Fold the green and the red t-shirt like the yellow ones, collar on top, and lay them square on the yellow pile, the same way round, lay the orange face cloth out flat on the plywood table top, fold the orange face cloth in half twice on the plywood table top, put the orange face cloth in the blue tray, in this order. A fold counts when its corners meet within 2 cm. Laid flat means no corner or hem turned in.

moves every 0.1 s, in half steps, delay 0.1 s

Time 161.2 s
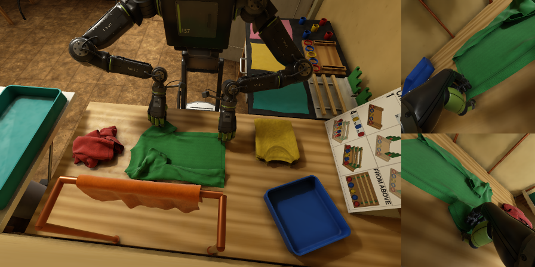C559 R457698387500600499483499401017t516534622i521565624m504567625r487565621l472567609e389626419 L526698369499600499509501600026t515472624i521431625m504431624r488434622l472432609e603644413

Rt500508498m500497500r500497500l500497500 Lt501487497i500507499m500502500r500501500l500501500
R499504504t500502500i500497500 Lt500499500i501500500m500499501r500503500l500503500
Rt499497502i500500501r500497500l500497500 L501504506t500496499i500504499m500502500
Rt499494502i500502501 Lt501493498i500506499m500504500r500503500l500503500
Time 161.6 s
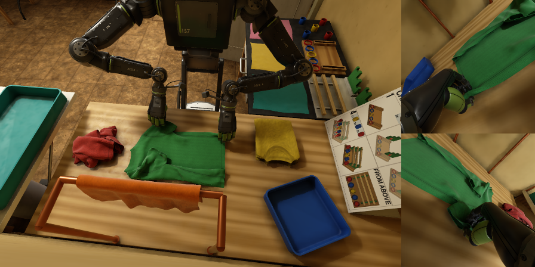C559 R457699387500600499484499401004t516542620i521559623m504563623r488562621l472564609e389626419 L526699369499600499509501600016t516465623i521435625m504433624r488436622l472434609e603644413

R499504504t499495502i500501501m500500501r500498500l500497500 L502506504t501489497
Rr500498500 Lt501487495i500508498m500504499
Rt500498501i500501501 Lt500492498m500503500r500502500l500502500
R499506504i500502501m500500501 Lt500498500i500503500r500502500l500502500
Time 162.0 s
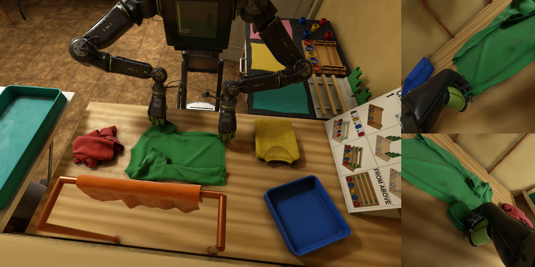C559 R457699387500600499484499401009t515537622i521559624m504563624r488559621l472561609e388626419 L526699369499600499509501600001t516455620i521441623m504438623r488438622l472436609e603644413

Rt500498501r500499500l500499500 Lt500502502i500501501m500500501r500502500
R499504504t500497501i500503501 L502506504t499504502m500500501r500502500l500502500
Rt500499501i500502501 Lr500503500l501503500
Rt501505499i500499500m500499500r500499500 Lt500503501
Rt501511497i500496499m500497500 Lt500501501m500501501r500502500
Rt502518493i500492498m500495499r500499500l500499500 L501506506t501495498i500503499m500502500l500501500
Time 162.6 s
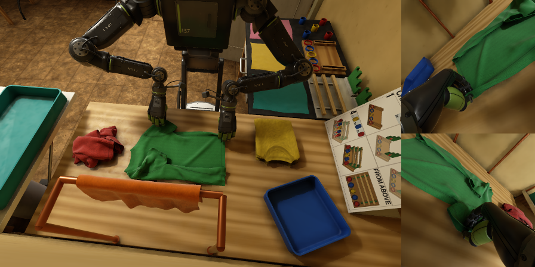C559 R457699387500600499484499401008t516537623i521558624m504562624r488558621l472560609e389626419 L526699369499600499509501600003t516459622i521442624m504440624r488443622l473441609e603644413

Rt502519492i500490497m500494499r500499500 Lt501489496i500506498m500503499r500501500
Rt502519491i500489496m501494498r500498500l500498500 Lt502482492i499510496m500505498r500501500l500501500
Ri499488496 Lt502481491i499511496m500505498
Rt502518491m500496498r500498500l501498500 Lt502480490i499512495
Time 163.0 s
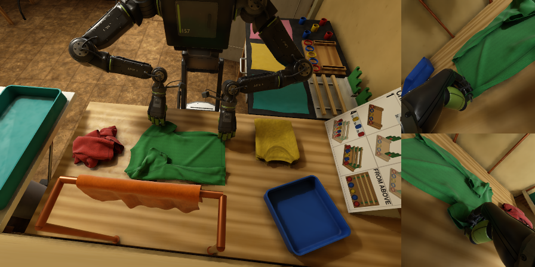C559 R457699387500600499483499401000t516546620i521556624m504556623r488556621l472558609e388626419 L525699369499600499509501600000t516456621i521442624m504442623r488444622l473442609e603644413

Ri499487495m500496499r500498500 Lm501505499r500501500l500501500
R499506504m500495499l500498500 Lt503480490i500513496
Rt503518491i500486495r500498500
Rl500498500 Lt503479490i499514495m500505498r500501500l500501500
Rt503518491i499486495m500495498 Li499514495m500506498r500502500l500502500
Rt503519491i498486494r500499500 Lt502478489
Ri498485494m500495498l500499500 Li499515495
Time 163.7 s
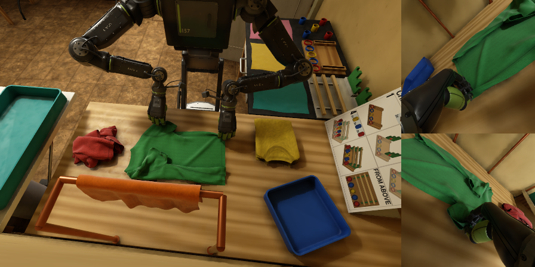C559 R457698387500600499483499401000t516547621i522556624m504555624r488553621l473555609e388626419 L526699369499600499509501600000t516456622i521443624m504444624r488446622l472444609e603644413

R501504506r500499500
R498496503503498500500t503519490l500499500 L502504504t502477489m500506498
R498486503m501494498r500499500 L502498504i499515494r500501500l500501500
R496470502500496500500t503519490l500499500 L503490502502500497500
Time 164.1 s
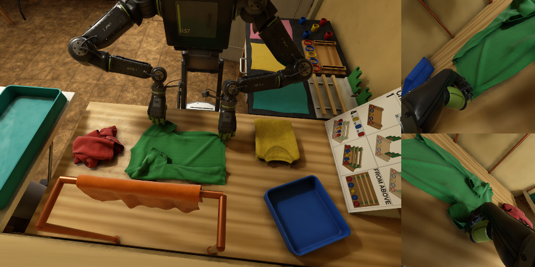C559 R456697388500600501484501401000t515547621i521556625m504555624r488552621l472554609e388625419 L525698369499600500510500600000t516456622i521443625m504444624r488447622l472445609e603644413

R496456502500492500500 L503484502502500497500t503476488i499516493m500507497
R494452498503492500500i499484493r500499500 L502478501503500500500r500501500l500501500
R494454491504492501500m500494497 L500478500504500501500
R494456484506492499500t503520489e489458502 L499482494506500499500
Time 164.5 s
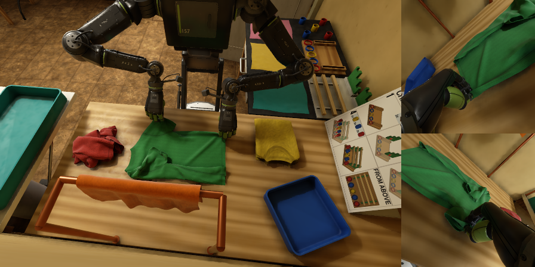C559 R455688387500600502490502401000t516547621i523555625m504554624r488551621l472553609e384619421 L526695369500600502510498600000t515456622i519442625m503445624r488448622l472446609e603642412

R495460479507492500500t502520490 L500484490506500499500i501517493
R494464474507492500500 L499486487507500500500
R495468469507492500500 L499488487508500499500
R496476475506494499500l500499500 L500490490506500499500
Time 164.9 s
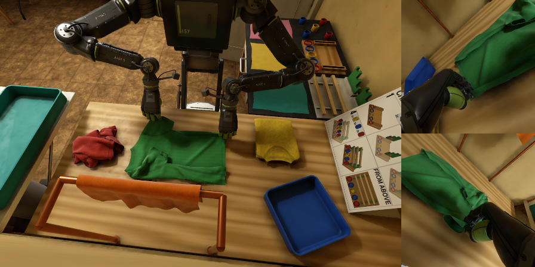C559 R454680381500600508496508400000t516548621i524555625m504555624r488551621l472553609e383611421 L526692366501600508510492599000t517456622i522442625m503445624r488448622l472446609e602641410

R498484482504496498500m500493497 L499494494503500500500
R499490492
Rr500499500
Rm501493497
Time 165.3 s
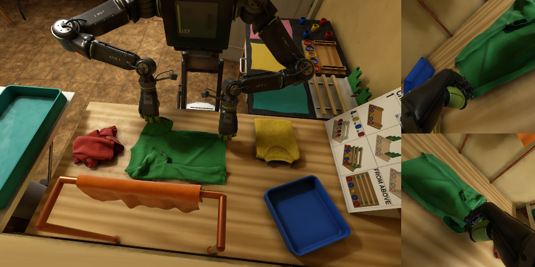C559 R454678378501600509498509400000t516548621i524555625m503554624r488550621l472552609e382609422 L526692366501600509510491599000t517456622i522442625m503446624r488448622l472446609e601641409

Ri496484493
hold
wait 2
R500500503
hold
